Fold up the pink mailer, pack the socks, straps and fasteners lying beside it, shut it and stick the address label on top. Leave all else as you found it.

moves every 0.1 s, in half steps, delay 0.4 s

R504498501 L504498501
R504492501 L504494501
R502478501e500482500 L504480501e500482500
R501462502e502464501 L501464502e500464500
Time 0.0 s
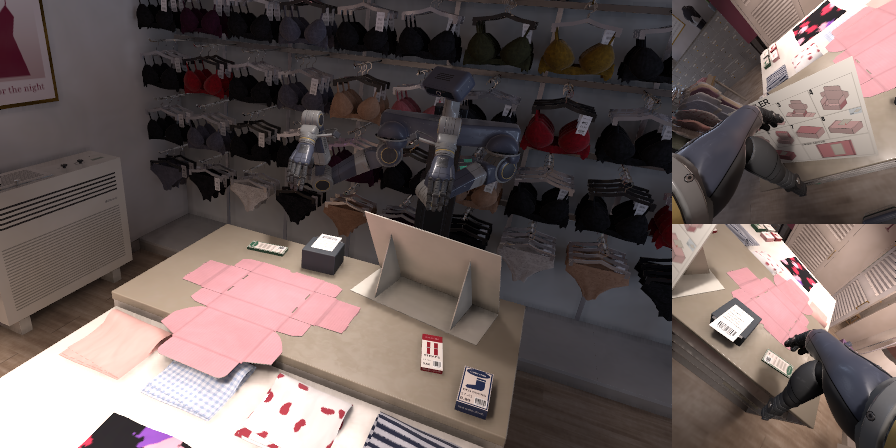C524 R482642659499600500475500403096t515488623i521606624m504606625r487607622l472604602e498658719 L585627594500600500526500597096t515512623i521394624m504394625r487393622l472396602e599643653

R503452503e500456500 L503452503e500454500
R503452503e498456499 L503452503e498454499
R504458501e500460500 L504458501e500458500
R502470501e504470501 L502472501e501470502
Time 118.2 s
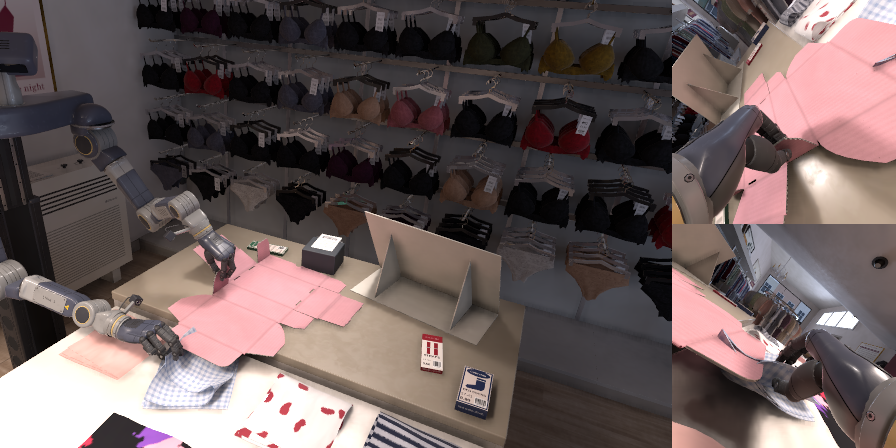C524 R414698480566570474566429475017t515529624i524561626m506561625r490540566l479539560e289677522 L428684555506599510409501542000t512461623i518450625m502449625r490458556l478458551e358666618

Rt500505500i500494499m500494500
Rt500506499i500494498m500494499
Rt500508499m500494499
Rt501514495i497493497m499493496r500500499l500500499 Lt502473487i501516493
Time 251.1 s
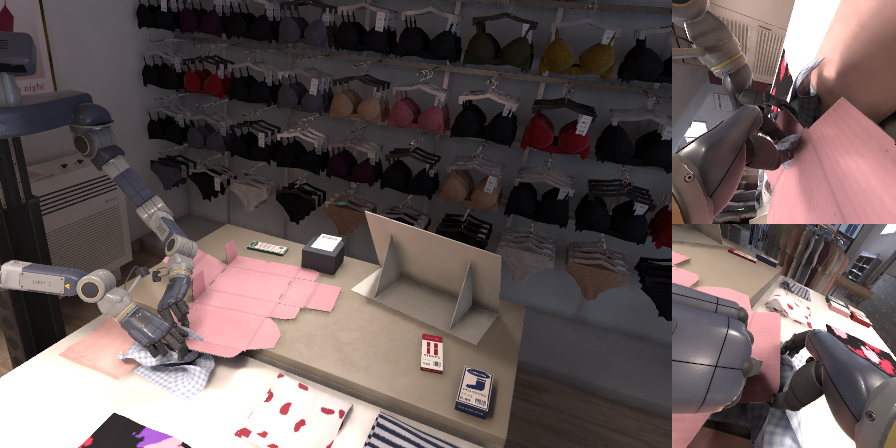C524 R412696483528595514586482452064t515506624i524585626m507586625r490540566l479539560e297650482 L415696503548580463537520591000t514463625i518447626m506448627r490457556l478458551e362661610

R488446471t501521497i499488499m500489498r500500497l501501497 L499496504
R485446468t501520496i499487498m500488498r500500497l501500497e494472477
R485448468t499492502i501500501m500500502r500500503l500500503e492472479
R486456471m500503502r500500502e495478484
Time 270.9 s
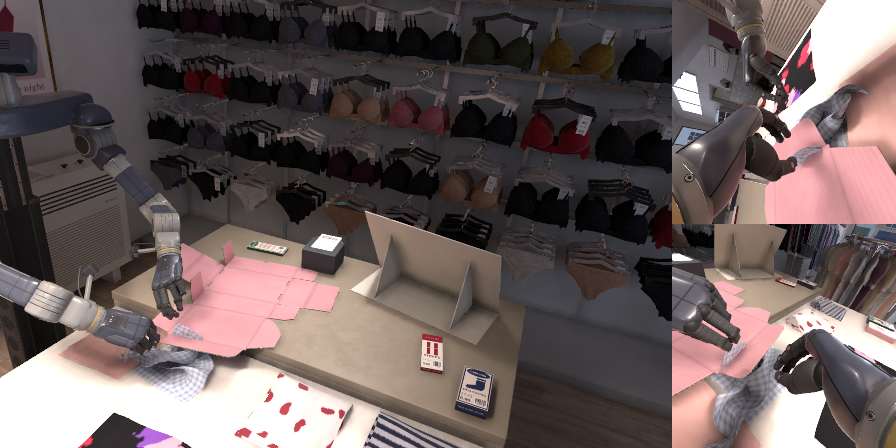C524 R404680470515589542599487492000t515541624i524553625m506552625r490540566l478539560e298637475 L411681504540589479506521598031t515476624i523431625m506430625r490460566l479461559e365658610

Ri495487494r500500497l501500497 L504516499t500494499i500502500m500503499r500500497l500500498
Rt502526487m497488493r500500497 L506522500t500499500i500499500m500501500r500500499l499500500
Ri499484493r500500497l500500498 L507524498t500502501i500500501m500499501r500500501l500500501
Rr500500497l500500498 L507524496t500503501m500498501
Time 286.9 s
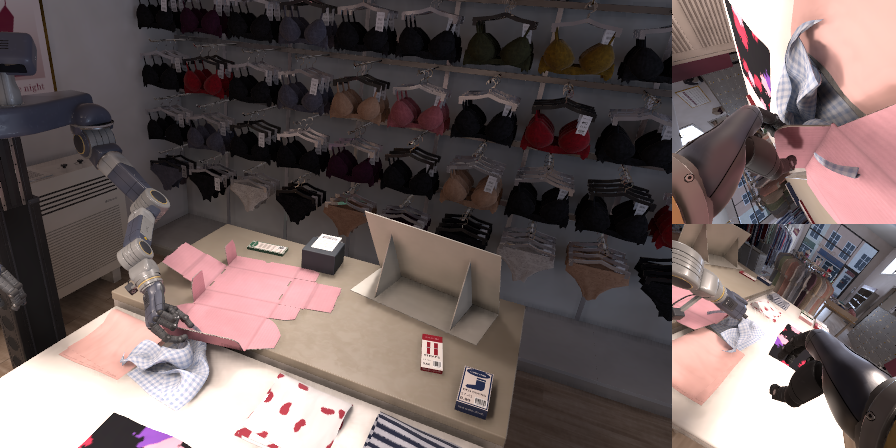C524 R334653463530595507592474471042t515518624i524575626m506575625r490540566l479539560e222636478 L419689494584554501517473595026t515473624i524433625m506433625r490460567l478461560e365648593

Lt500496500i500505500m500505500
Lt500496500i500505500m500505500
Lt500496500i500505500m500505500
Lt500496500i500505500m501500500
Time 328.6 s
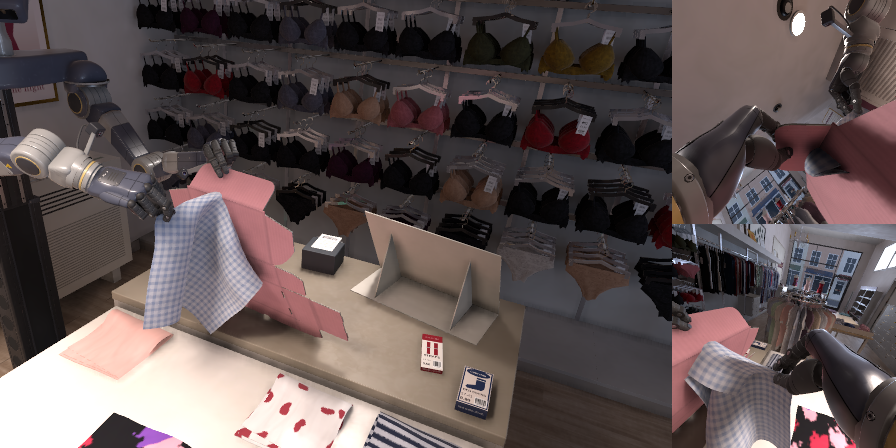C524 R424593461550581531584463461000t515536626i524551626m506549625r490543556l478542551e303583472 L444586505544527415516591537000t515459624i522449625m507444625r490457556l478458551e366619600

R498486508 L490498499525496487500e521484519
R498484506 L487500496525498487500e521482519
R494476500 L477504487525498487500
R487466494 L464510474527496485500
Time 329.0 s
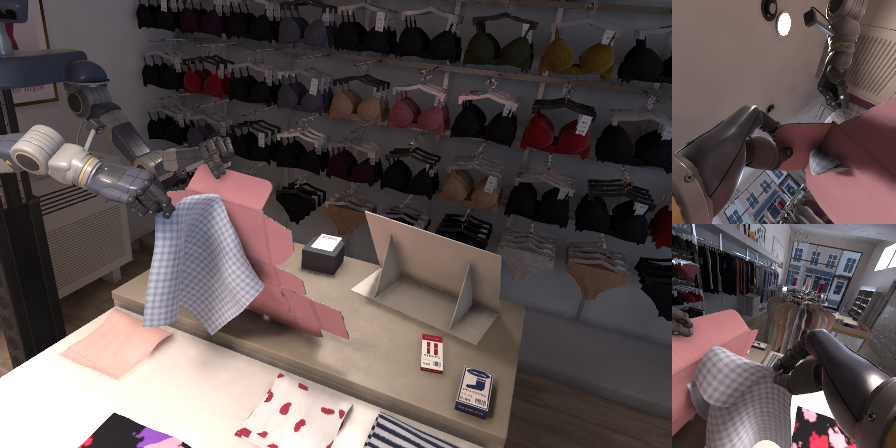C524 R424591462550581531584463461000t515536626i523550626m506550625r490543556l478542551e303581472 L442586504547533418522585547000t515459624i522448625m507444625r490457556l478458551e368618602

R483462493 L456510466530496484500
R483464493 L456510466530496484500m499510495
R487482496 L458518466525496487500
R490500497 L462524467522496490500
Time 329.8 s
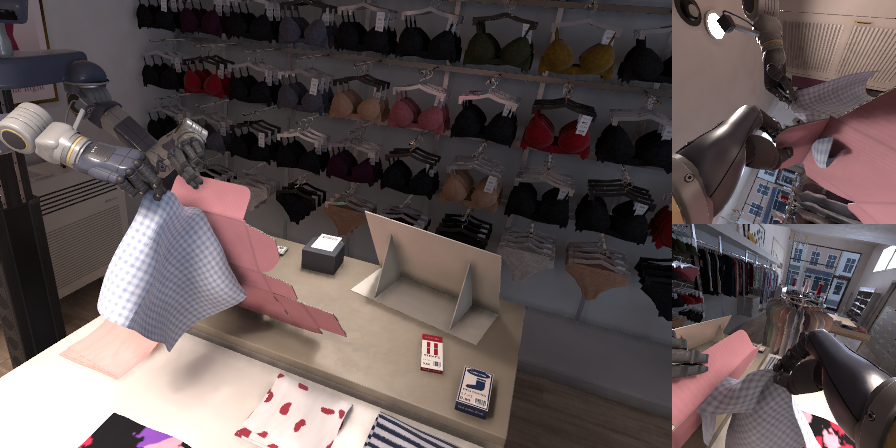C524 R421582460550581531584463461000t515536625i523550625m506548624r490543556l478542551e302577471 L431590495560550438534554577000t516459624i522448626m506446624r490457556l478458551e373611605

R490506499m499489494 L458532466522498490500t505474488i497518491m499508496
R492506500 L462534467521496492500
R498512506 L465534471519498491500
R504516514e503506503 L464534472517500493500t504473487i495516492m500506497
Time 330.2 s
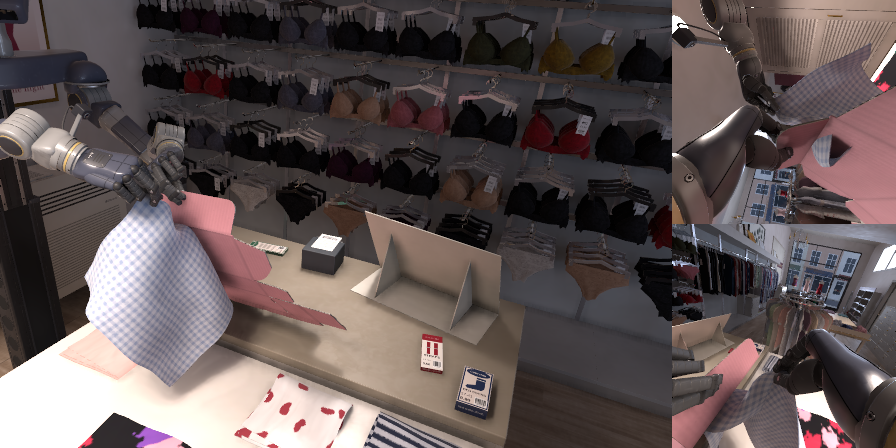C524 R420585458550581531584463461000t515536626i523549625m506547623r490543556l478542551e301579470 L423596487566554448535539585000t516459624i522448626m506447624r490457556l478458551e372610600

R504518520e501508502 L466536475519500493500
R504518522e503512503 L464536474519500493500
R504518520e505510504 L463536476516500495500
R505516518e507508504 L465534479516502495500
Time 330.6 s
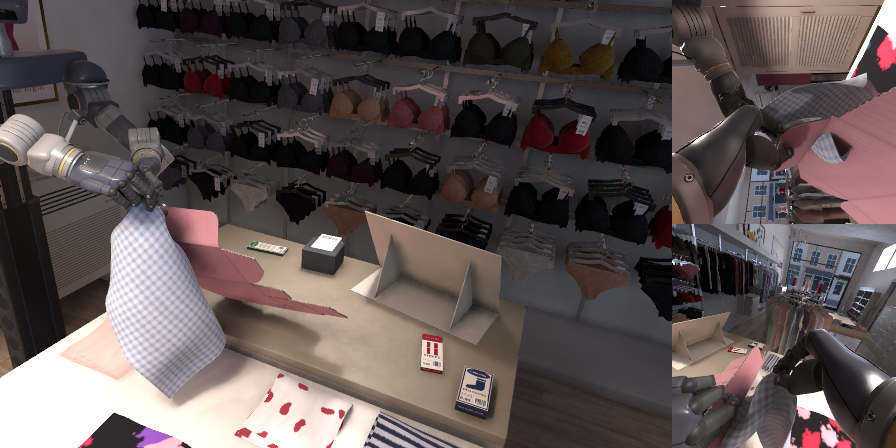C524 R419587457550581531584463461000t514534626i523547625m506547623r490543556l478542551e300581469 L416603480571556458535523591000t516460624i525449625m505448623r490457556l478458551e370607593

R502508513e509510505 L477522487511502497500
L489510497
hold
hold
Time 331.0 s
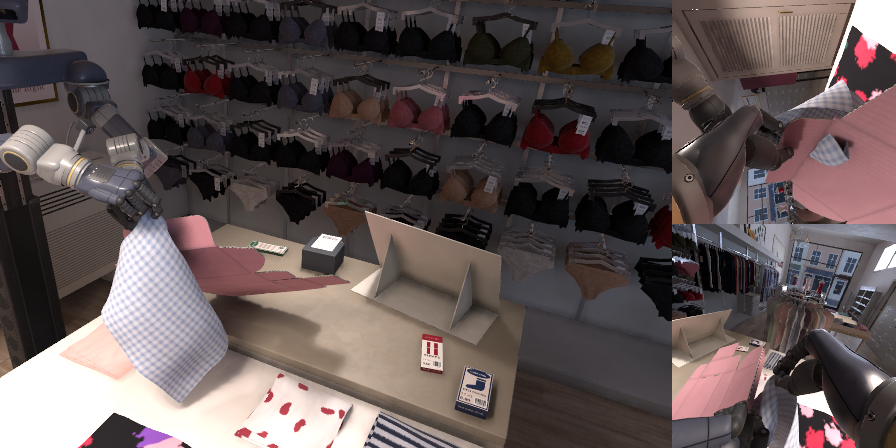C524 R420592460549581531584463461000t511533626i522546624m506546622r490543556l478542551e299582469 L410609474575557465536511593000t516460624i526448625m506447623r490457556l478458551e367605587

hold
hold
R497496503
Lt505475488i493518491m499507497
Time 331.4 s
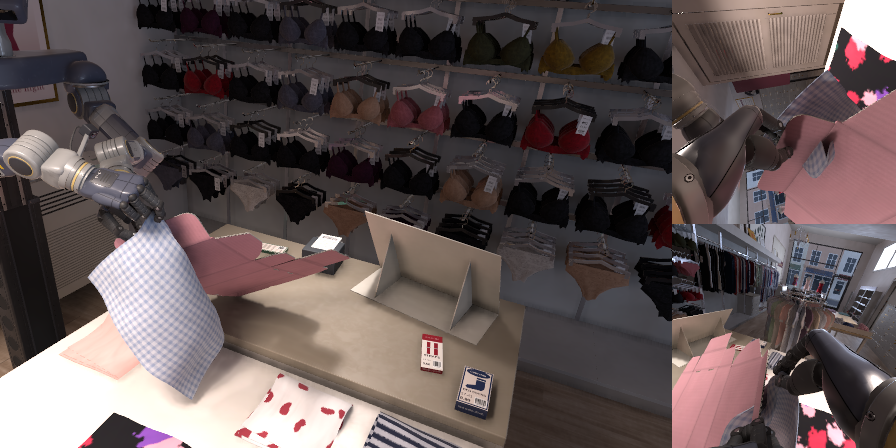C524 R421594461550581531584463461000t511533626i522546624m506547622r490543556l478542551e299584469 L407612472576556468536504593000t515459624i526447626m506446624r490457556l478458551e366605585

hold
Li493519490
hold
hold
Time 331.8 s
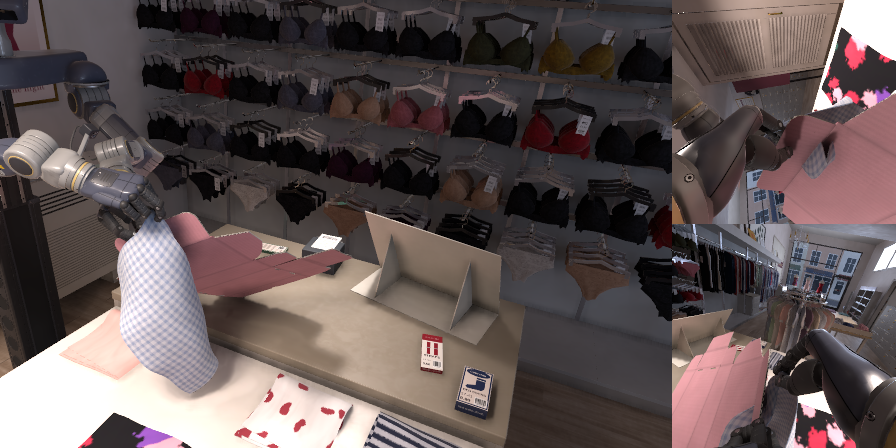C524 R421594461550581531584463461000t511533626i522546624m506547622r490543556l478542551e299584469 L407612472576556468536504593000t515459624i526447626m506446624r490457556l478458551e366605585

hold
hold
Lt507475489
hold
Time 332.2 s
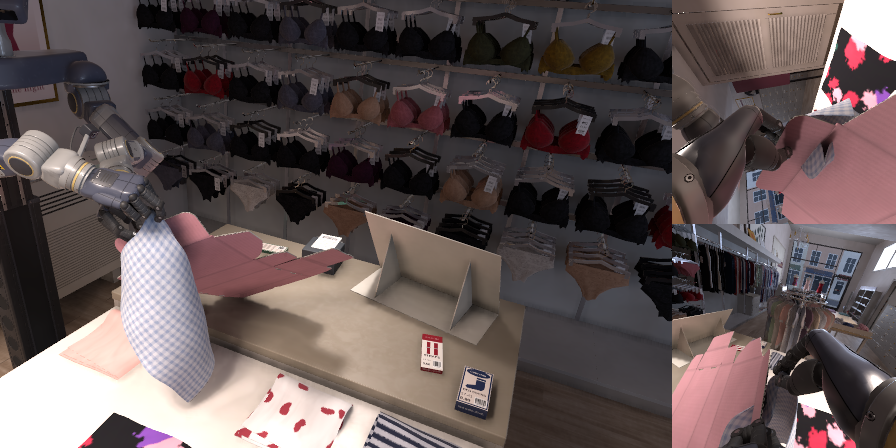C524 R421594461550581531584463461000t511533626i522546624m506547622r490543556l478542551e299584469 L407612472576556468536504593000t515458623i526447625m505445624r490457556l478458551e366605585

hold
hold
hold
Lt508475488i492520490
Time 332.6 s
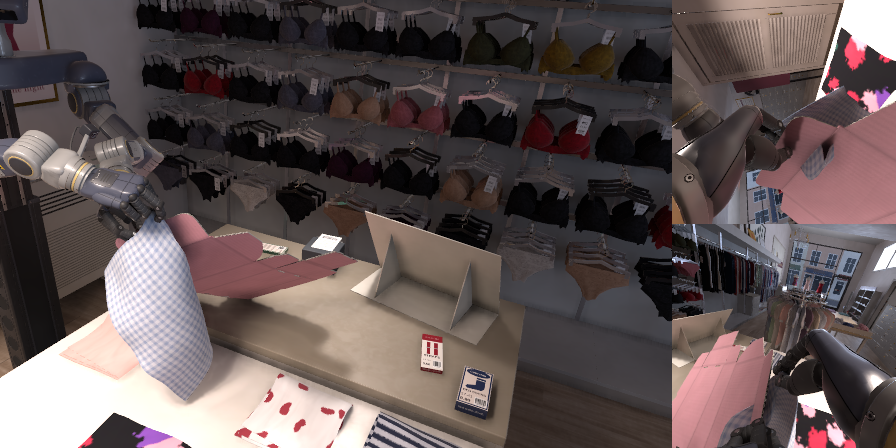C524 R421594461550581531584463461000t511533626i522546624m506547622r490543556l478542551e299584469 L407612472576556468536504593000t515459623i526448625m505445624r490457556l478458551e366605585

hold
hold
hold
hold
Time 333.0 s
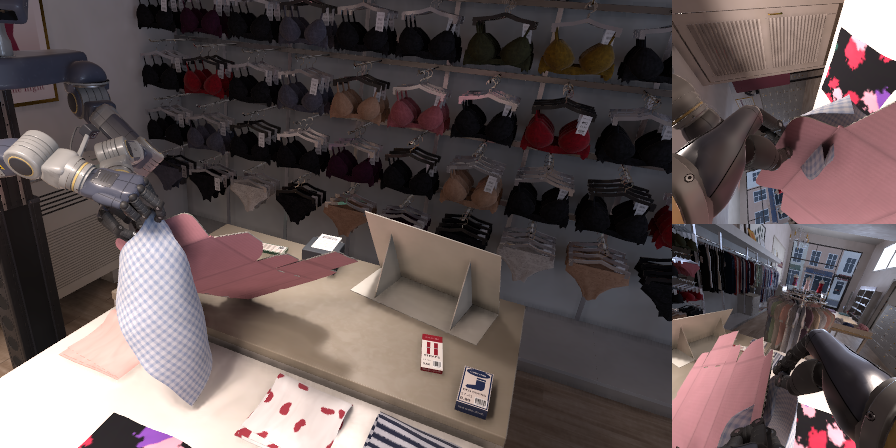C524 R421594461550581531584463461000t511533626i522546624m506547622r490543556l478542551e299584469 L407612472576556468536504593000t515459624i526448625m505445624r490457556l478458551e366605585

hold
Li493521489m500508497
hold
hold
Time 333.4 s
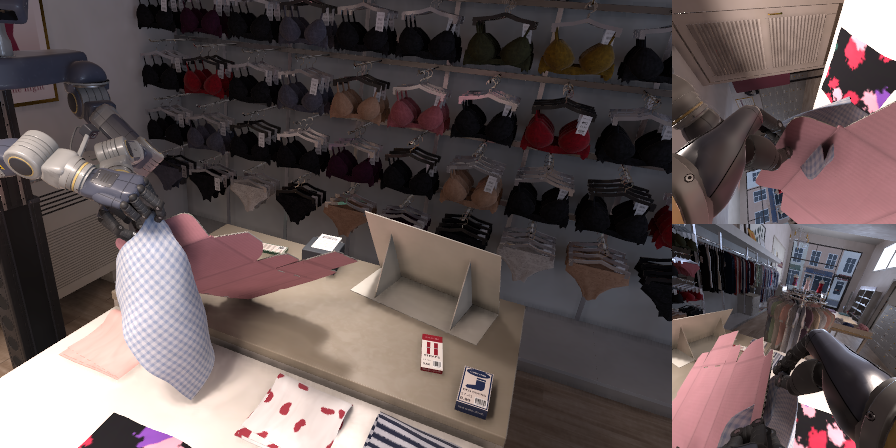C524 R421594461550581531584463461000t511533626i522546624m506547622r490543556l478542551e299584469 L407612472576556468536504593000t515458623i525447625m505445624r490457556l478458551e366605585

R494478500496500493500
R491460495493500483500
R489454495494500479500 Lt509476489i494523488
R489456495493500481500
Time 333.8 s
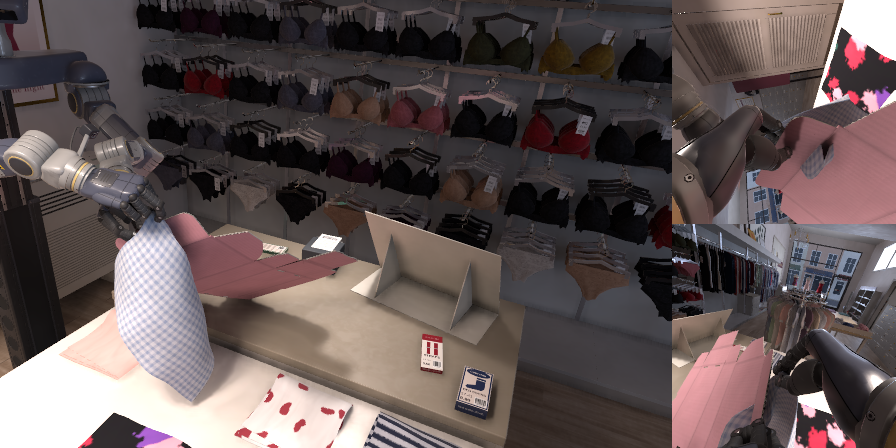C524 R421594461550581531584463461000t511533626i522546624m506547622r490543556l478542551e299584469 L407612472576556468536504593000t514458623i524447626m505445625r490457556l478458551e366605585

R490462491491500483500
R497462495491498481500 Lt503473487i496515493m500512493
R496460499491498481500
R494462498493500481500e496506499
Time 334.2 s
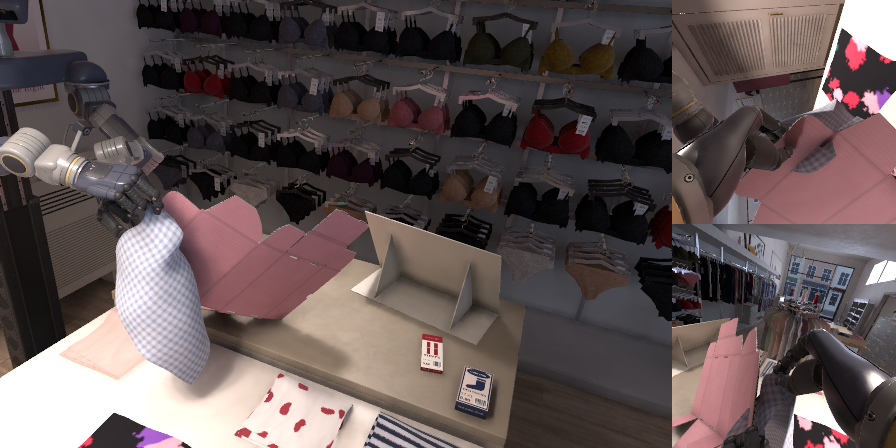C524 R420588460558577528580453463000t511535626i523546624m507548623r490543556l478542551e297585468 L406612472576556468536504593000t516457623i524446626m505446625r490457556l478458551e366605585

R492472498495502488500m497484492e496502499
Rt511535485m497483491e504500501
Rm496481490 L495508503
Rm496480489 Lt504471486i493513494
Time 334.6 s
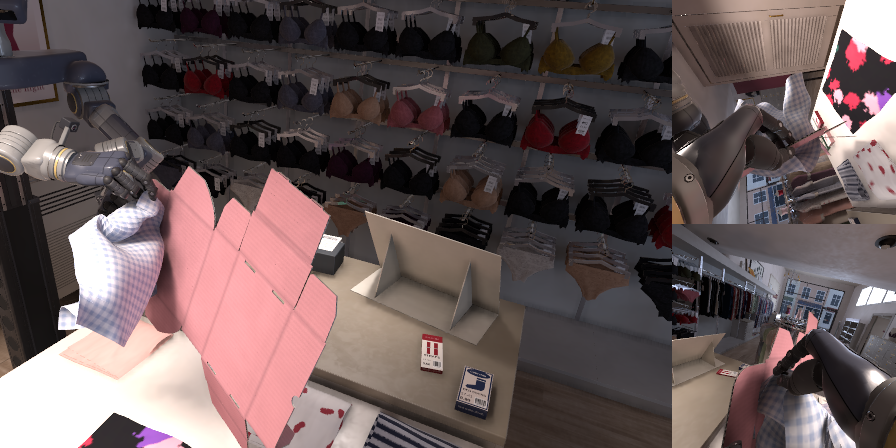C524 R420581457567570523573441467000t508536625i522543623m507551626r490543556l478542551e295588468 L407612471576556467537505593000t518461624i526448625m505447623r490457556l478458551e366605585

Ri499497498m497479488
hold
hold
Lt507472486i497515493
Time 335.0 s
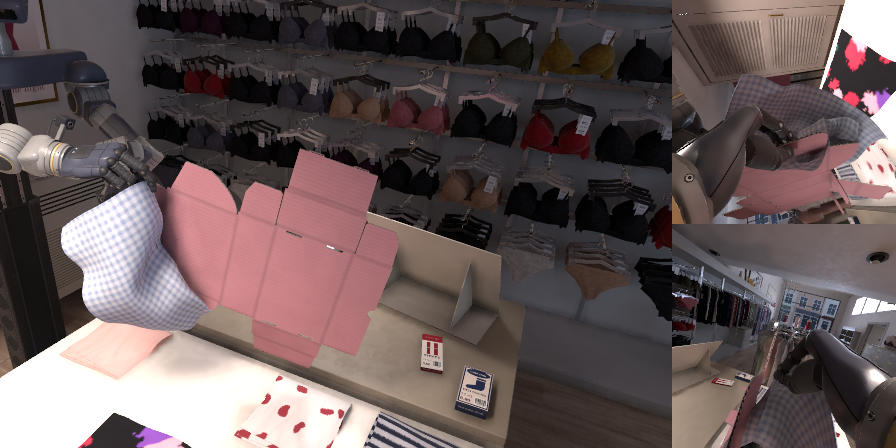C524 R419578456571567521570436468000t508540624i520537620m508555628r490543556l478542551e294588467 L407612472576557468536505593000t516460624i527449625m505446624r490457556l478458551e366604585

R498494506
hold
hold
Lt507474487i501518492m500511494
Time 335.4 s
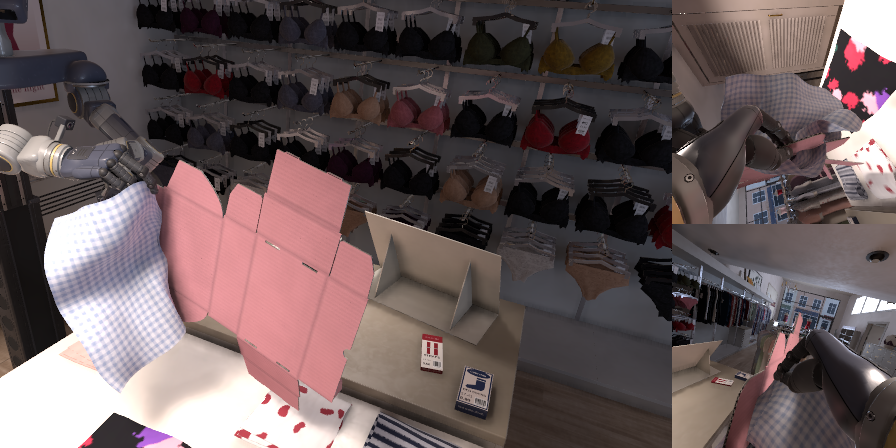C524 R419578456571567521570437467000t509543623i520537620m506557630r490543556l478542551e294588467 L407612472576557468536504593000t514459624i522448625m505446624r490457556l478458551e366604585

hold
Li501520492
hold
Li500517493m498511494
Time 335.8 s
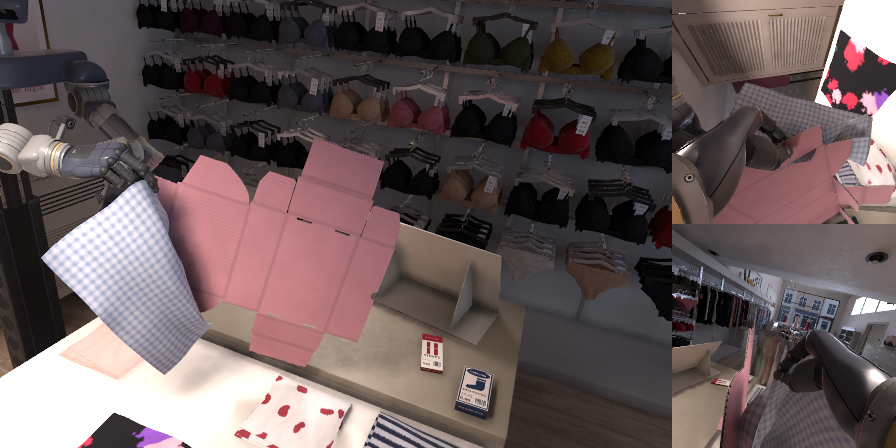C524 R419577456571567521570436467000t509544623i520537620m506557630r490543556l478542551e294588467 L407612472576557468536504593000t516458623i518445626m505448623r490457556l478458551e366604585

Lt502471486i497515493m498510495
R498490508m499476486
Rt509527487
Li492512494m499508496
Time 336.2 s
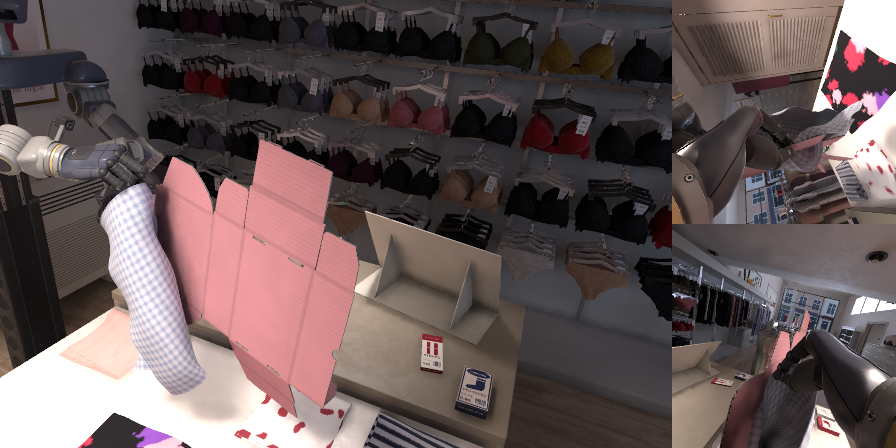C524 R419578456571567521570436467000t509544623i520537620m506557630r490543556l478542551e294588467 L407612471576557468536504593000t516460624i523448626m507447623r490457556l478458551e366604585

hold
hold
Li496515493m500509495
hold
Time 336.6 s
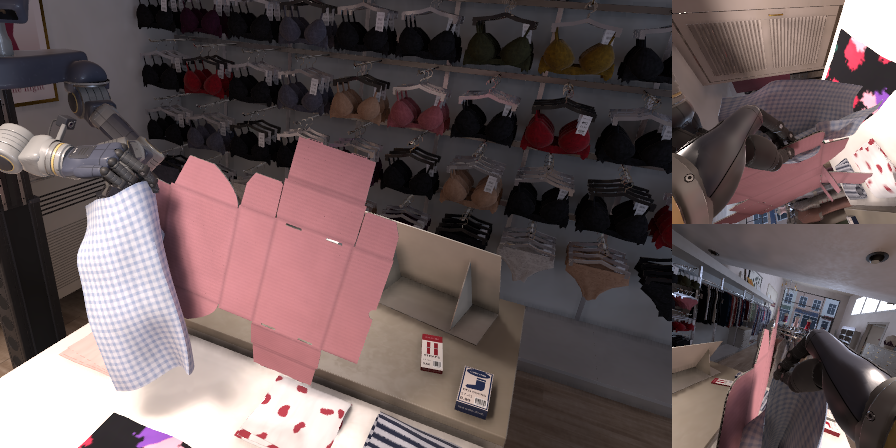C524 R419577456571567521570436467000t509545623i520537620m506557630r490543556l478542551e294588467 L407612472576557468536505593000t517461624i528450625m506449623r490457556l478458551e366605585

hold
Lt503470486i493510496
hold
hold
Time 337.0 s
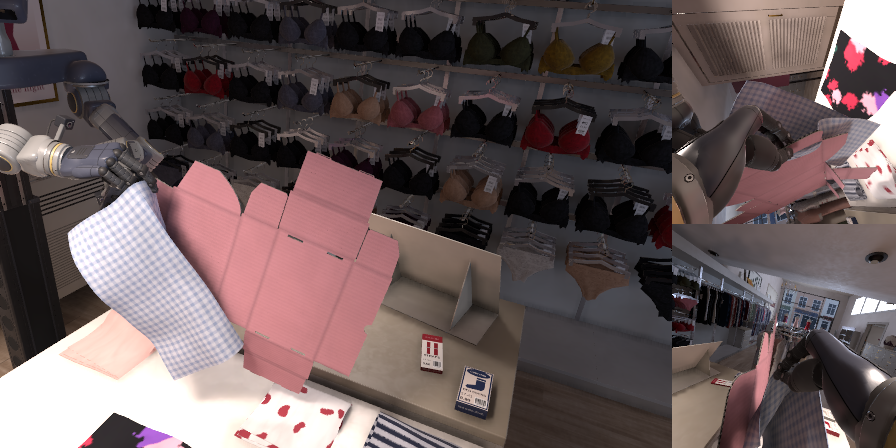C524 R419577456571567521570436467000t509545623i520537620m506557630r490543556l478542551e294588467 L407613472575557468536504593000t515461624i525448625m505449623r490457556l478458551e366605585

Li495514493
hold
hold
hold
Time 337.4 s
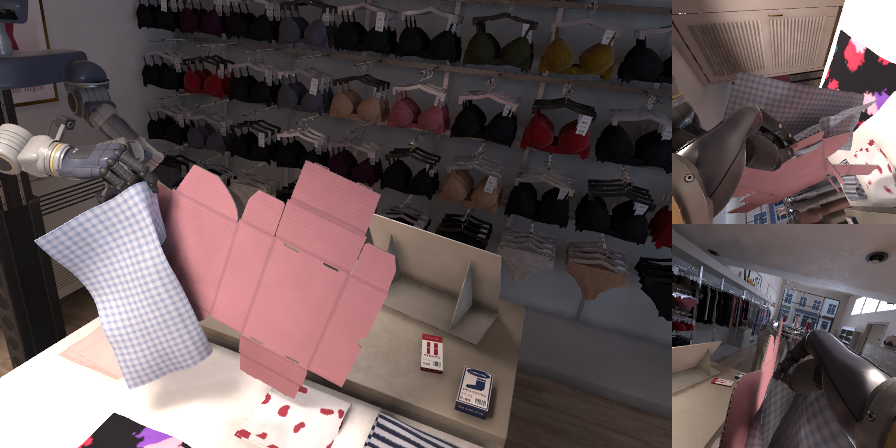C524 R419577456571567521570436467000t509545623i520537620m506557630r490543556l478542551e294588467 L407613472575557468536504593000t516461624i525448626m506448623r490457556l478458551e366605585

hold
hold
Li495513494
hold
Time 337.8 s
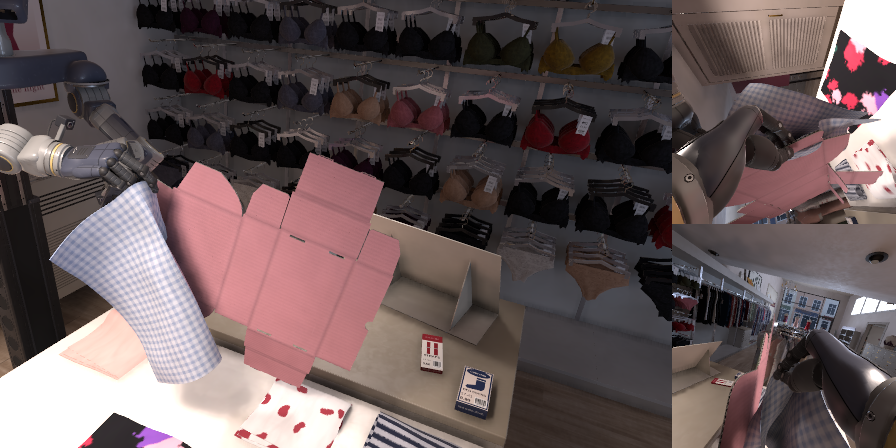C524 R419577456571567521570436467000t509545623i520537620m506557630r490543556l478542551e294588467 L407613472575557468536504593000t516461624i525448625m505448623r490457556l478458551e366605585

hold
hold
hold
hold
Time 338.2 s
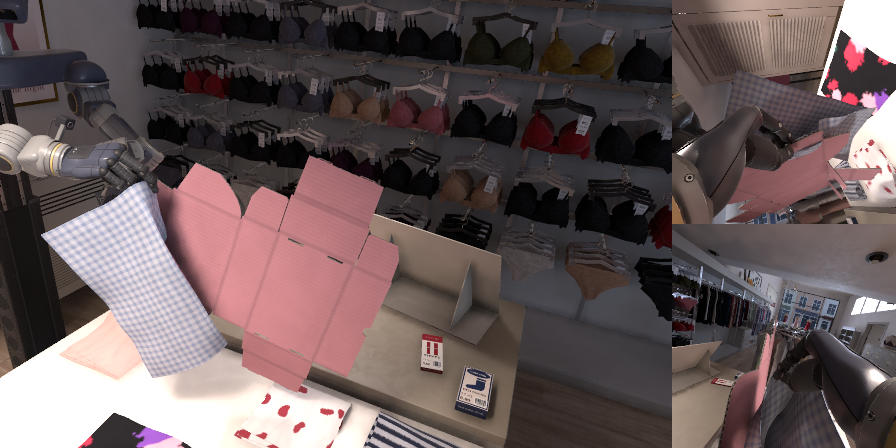C524 R419577456571567521570436467000t509545623i520537620m506557630r490543556l478542551e294588467 L407613472575557468536504593000t515461624i525448625m505448623r490457556l478458551e366605585

hold
hold
hold
hold
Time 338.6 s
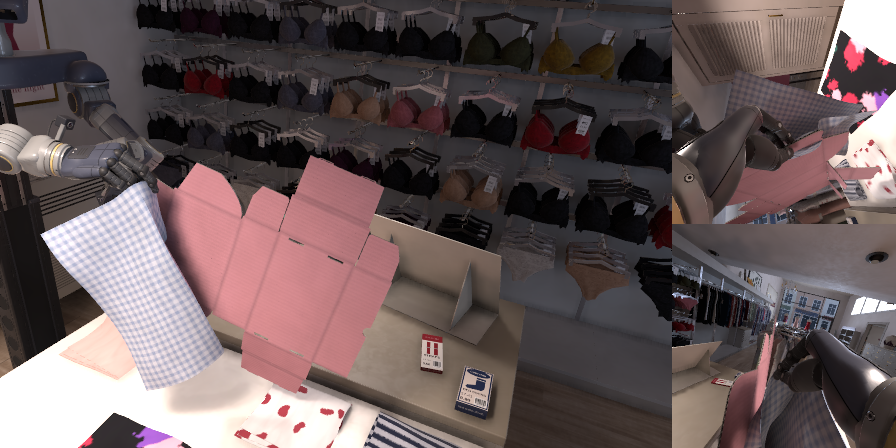C524 R419577456571567521570436467000t509545623i520537620m506557630r490543556l478542551e294588467 L407613472575557468536504593000t515461624i525448625m505448623r490457556l478458551e366605585

Li496513495m500510494
hold
hold
Lm497512493
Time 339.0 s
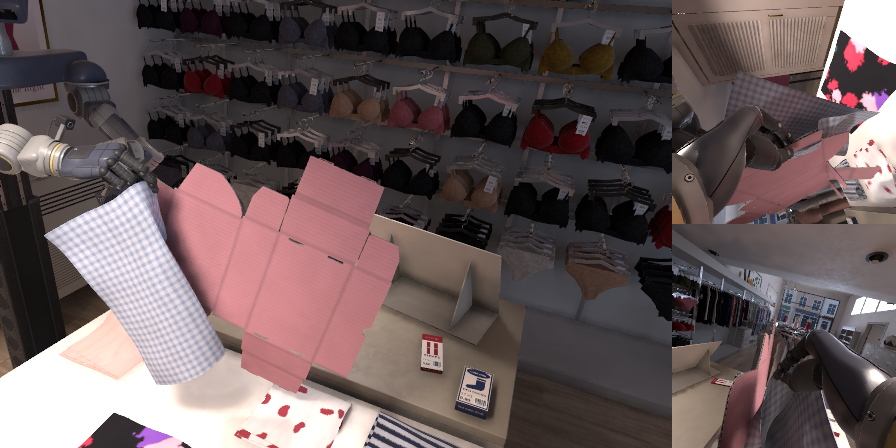C524 R419577456571567521570436467000t509545623i520537620m506557630r490543556l478542551e294588467 L407613472575557468536504593000t515461624i525448625m505448623r490457556l478458551e366605585

hold
Li496511495
hold
hold
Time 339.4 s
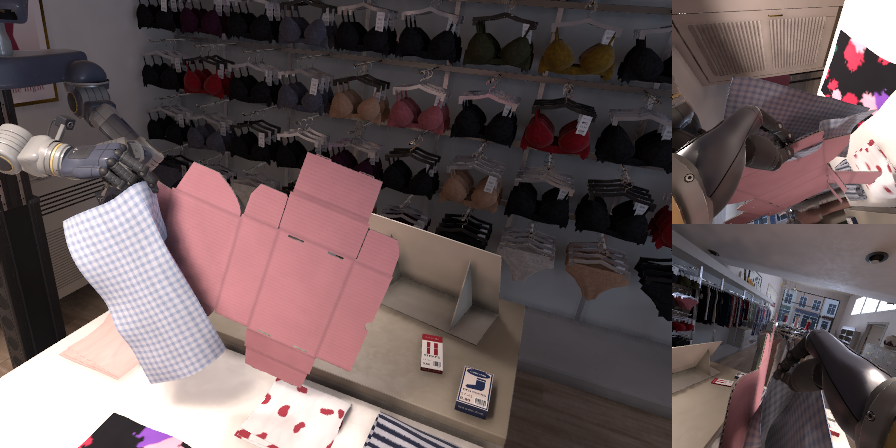C524 R419577456571567521570436467000t509545623i520537620m506557630r490543556l478542551e294588467 L407613472575557468536504593000t516461624i525448626m508448623r490457556l478458551e366605585

hold
hold
Lm496513492
hold
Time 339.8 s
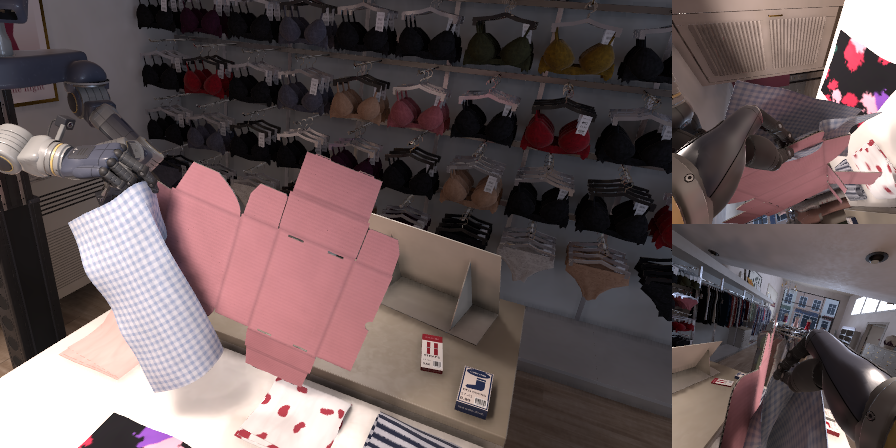C524 R419577456571567521570436467000t509545623i520537620m506557630r490543556l478542551e294588467 L407613472575557468536504593000t516461624i525449626m508448623r490457556l478458551e366605585

Li496510496
hold
hold
hold
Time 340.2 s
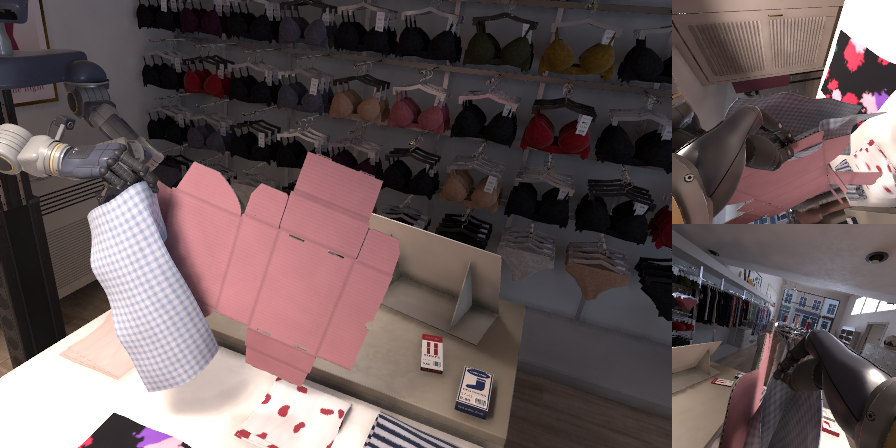C524 R419577456571567521570436467000t509545623i520537620m506557630r490543556l478542551e294588467 L407613472575557468536504593000t516461624i525448625m509448623r490457556l478458551e366605585

Lm496514491
hold
hold
Lt504471487m498513493
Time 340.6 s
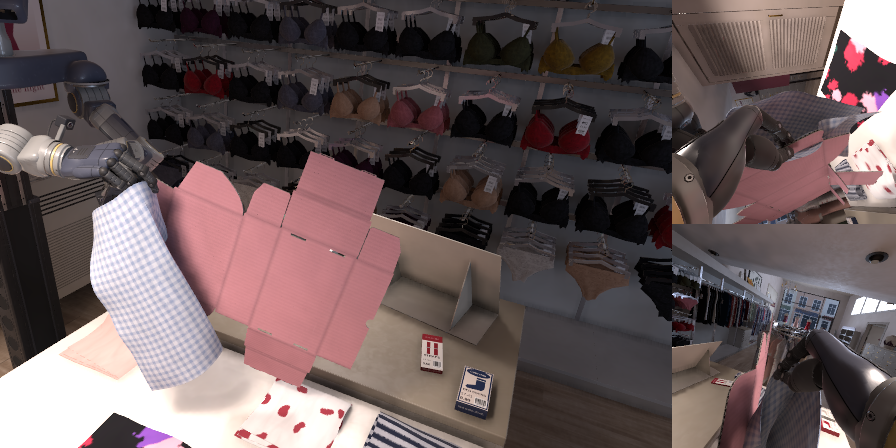C524 R419577456571567521570436467000t509545623i520537620m506557630r490543556l478542551e294588467 L407613472575557468536504593000t516461624i524448626m509448623r490457556l478458551e366605585

hold
hold
Lm500511494
hold
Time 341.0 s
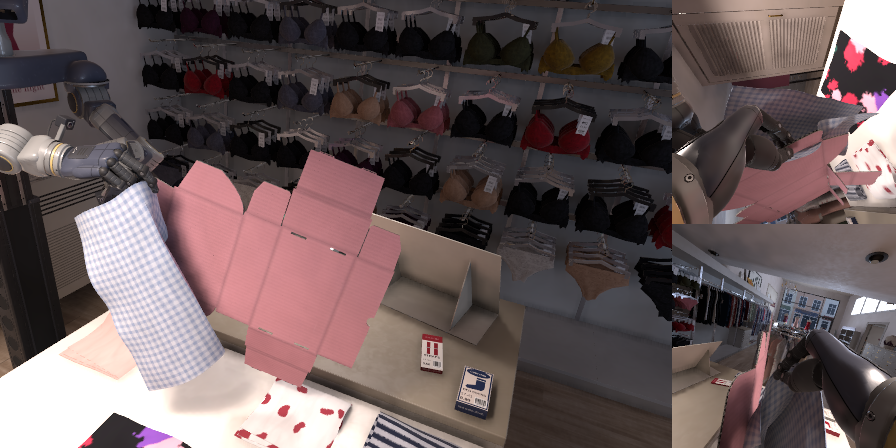C524 R419577456571567521570436467000t509545623i520537620m506557630r490543556l478542551e294588467 L407613472575557468536504593000t515461624i524448626m507448623r490457556l478458551e366605585

Li497512495m498512492
Li497511495m496515490
hold
Li497510496m497515491
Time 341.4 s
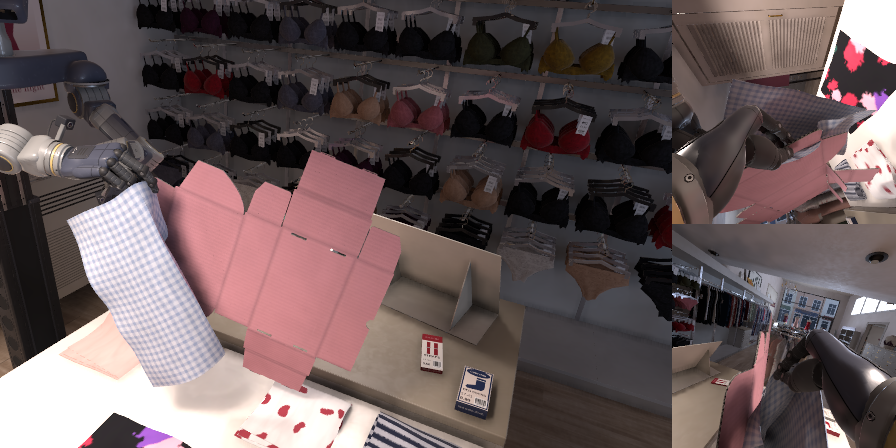C524 R419577456571567521570436467000t509545623i520537620m506557630r490543556l478542551e294588467 L407613472575557468536504593000t515461625i524448626m507448623r490457556l478458551e366605585

Lm499512493
Lm500510494
Lm502507497
hold
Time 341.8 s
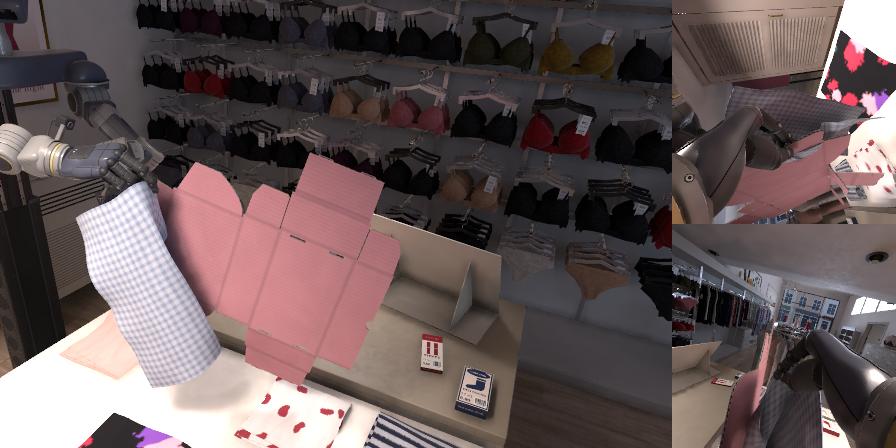C524 R419577456571567521570436467000t509545623i520537620m506557630r490543556l478542551e294588467 L407613472575557468536504593000t515461625i525448626m507448623r490457556l478458551e366605585

Lt502472487m498513493
hold
hold
Lm497514492
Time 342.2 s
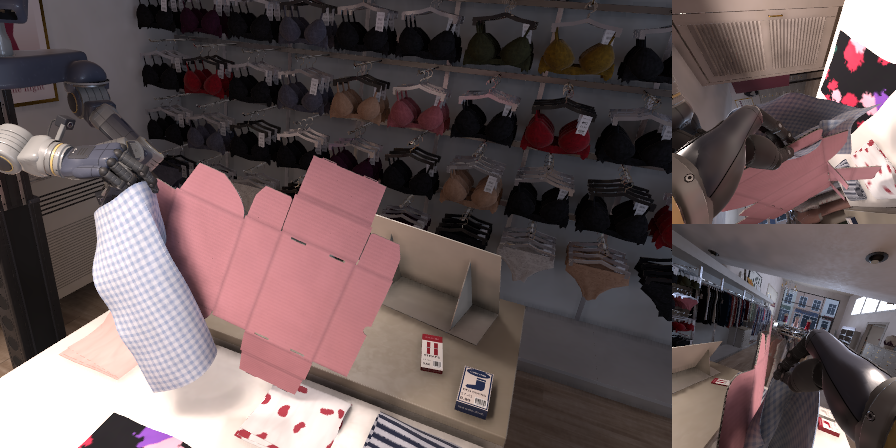C524 R419577456571567521570436467000t509545623i520537620m506557630r490543556l478542551e294588467 L407613472575557468536504593000t516460625i525447626m507448623r490457556l478458551e366605585

hold
hold
Lm499512493
hold
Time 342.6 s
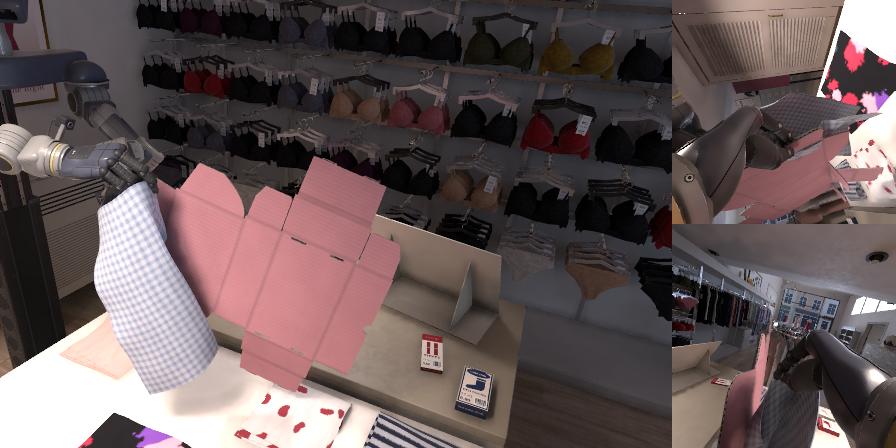C524 R419578456571567521570436467000t509545623i520537620m506557630r490543556l478542551e294588467 L407613472575557468536504593000t516460625i526447626m508448623r490457556l478458551e366605585

Lm501509495
Lm503505498
Lm502506497
Lm499511494
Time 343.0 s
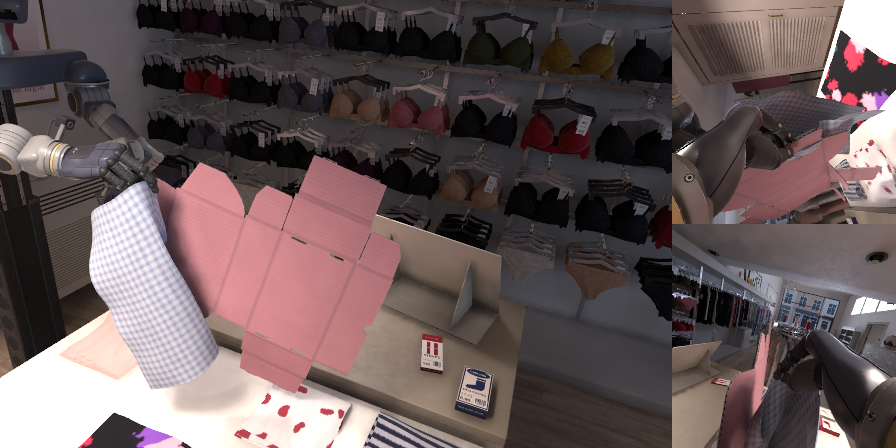C524 R419577456571567521570436467000t509545623i520537620m506557630r490543556l478542551e294588467 L407613472575557468536504593000t515460625i525447626m505449623r490457556l478458551e366605585

hold
Lm501509495
Lm504506497
hold
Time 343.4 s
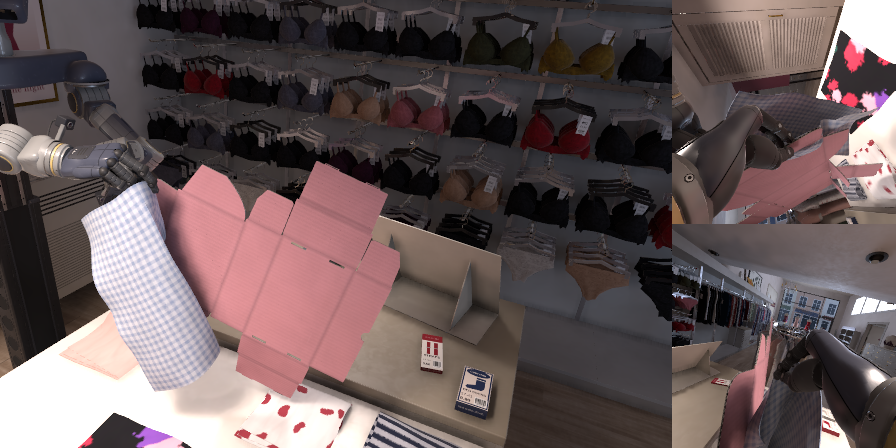C524 R419578456571567521570436467000t509545623i520537620m506557630r490543556l478542551e294588467 L407613472575557468536505593000t516460625i526447626m505448623r490457556l478458551e366605585

Lm501511494
Lt503473487m500513493
hold
Li496510496m498514491
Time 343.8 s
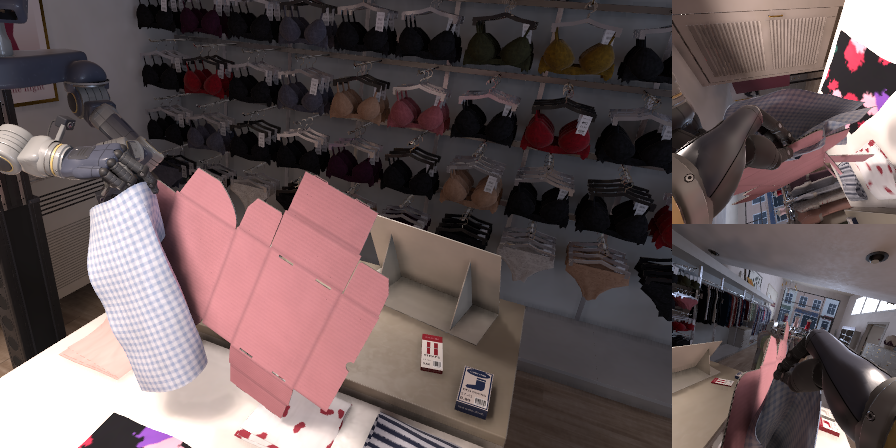C524 R419578456571567521570436467000t509545623i520537620m506557630r490543556l478542551e294588467 L407612472575557468537504593000t515460625i525448626m504448624r490457556l478458551e366604585

Lm496515490
Li496511496m498513492
Li496512495m500510495
hold
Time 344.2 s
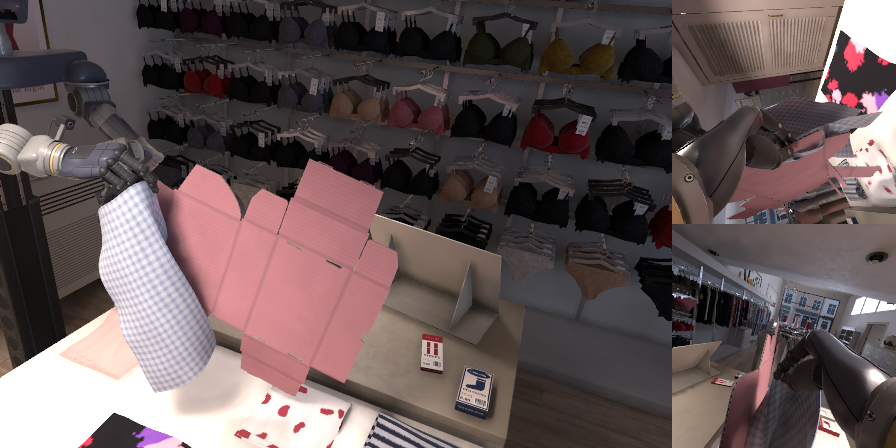C524 R419577456571567521570436467000t509545623i520537620m506557630r490543556l478542551e294588467 L407613472575557468536504593000t516460625i526448626m509448623r490457556l478458551e366605585

hold
Li497514494
hold
hold
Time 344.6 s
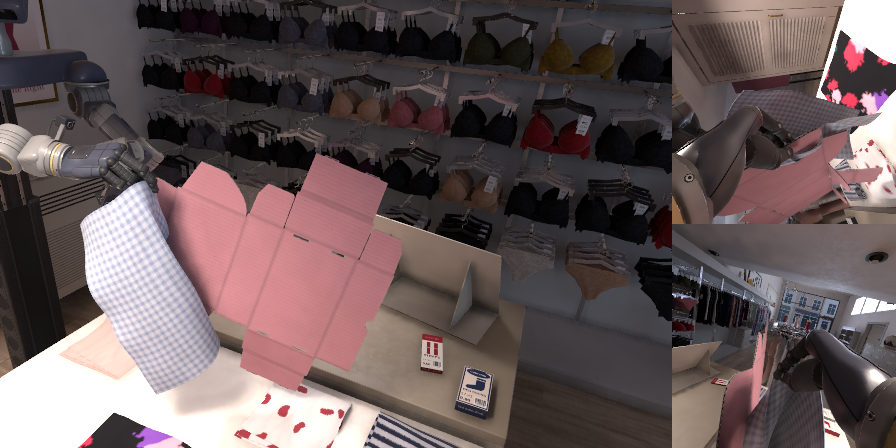C524 R419577456571567521570436467000t509545623i520537620m506557630r490543556l478542551e294588467 L407613472575557468536504593000t515460624i524447626m505448623r490457556l478458551e366605585

hold
Li497512495
hold
hold
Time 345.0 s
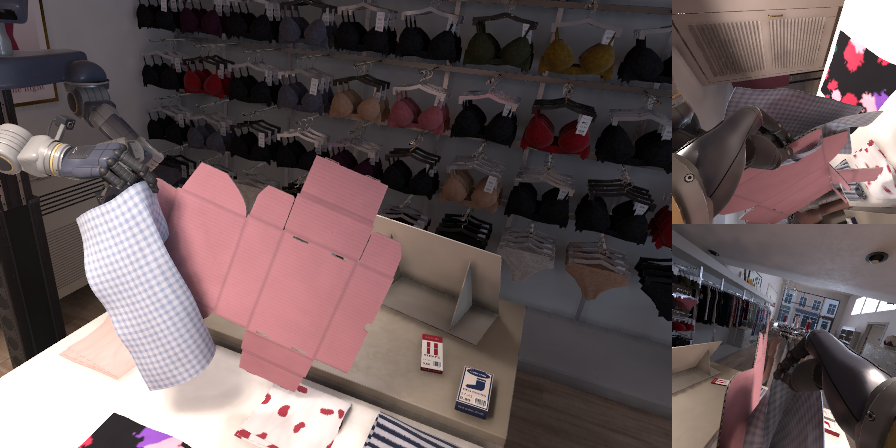C524 R419577456571567521570436467000t509545623i520537620m506557630r490543556l478542551e294588467 L407613472575557468536504593000t515460624i524447626m505448623r490457556l478458551e366605585

hold
Li496511496
hold
hold
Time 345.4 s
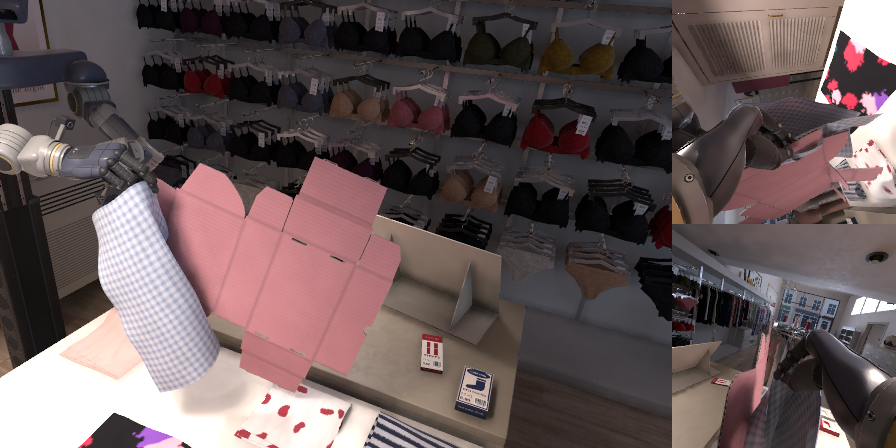C524 R419577456571567521570436467000t509545623i520537620m506557630r490543556l478542551e294588467 L407613472575557468536504593000t515460624i525447626m505448623r490457556l478458551e366605585

hold
hold
hold
hold
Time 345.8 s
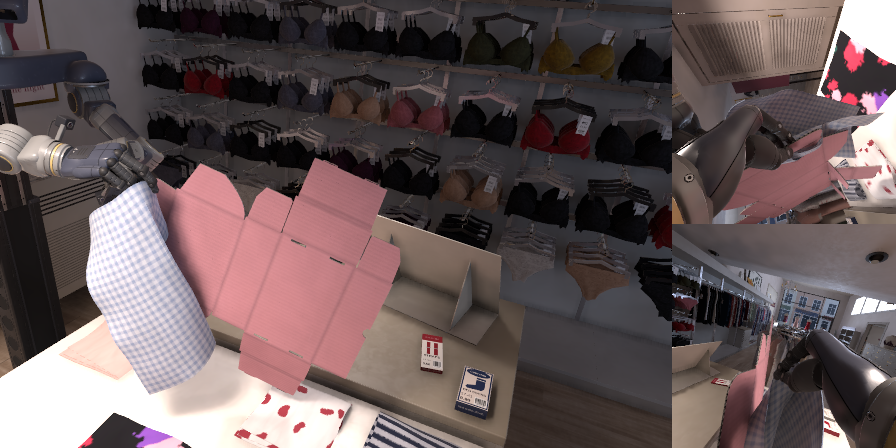C524 R419577456571567521570436467000t509545623i520537620m506557630r490543556l478542551e294588467 L407613472575557468536504593000t515460624i525447626m505448623r490457556l478458551e366605585

hold
hold
hold
hold
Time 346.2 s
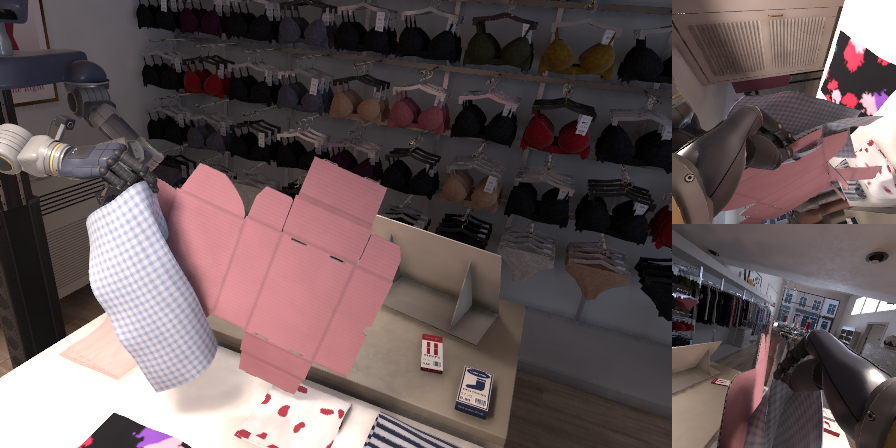C524 R419577456571567521570436467000t509545623i520537620m506557630r490543556l478542551e294588467 L407613472575557468536504593000t515460624i525447626m505448623r490457556l478458551e366605585

hold
hold
hold
hold
